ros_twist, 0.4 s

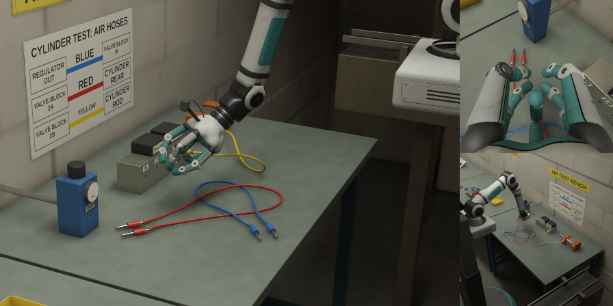R 661 196 116, 50 58 -64, 11 -78 -62, 26, tips 0 -28 146, 27 -9 147, 9 12 147, 12 -17 93, -14 -5 147. Base. Camera -55 1714 826, 33 -87 -37, -93 -37 3

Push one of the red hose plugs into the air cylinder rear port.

twist: {linear: {x: -0.008, y: 0.113, z: -0.096}, angular: {x: -0.02, y: 0.01, z: 0.19}}
gripper: {position: 0.027}
thumb: {thumb_x: 0.000, thumb_y: 0.000, thumb_z: 0.000}
index: {index_x: 0.000, index_y: 0.000, index_z: 0.000}
middle: {middle_x: 0.000, middle_y: 0.000, middle_z: 0.000}
ring: {ring_x: 0.000, ring_y: 0.000, ring_z: 0.000}
little: {little_x: 0.000, little_y: 0.000, little_z: 0.000}
cmd_vel: {linear: {x: 0.000, y: 0.000}, angular: {z: 0.000}}
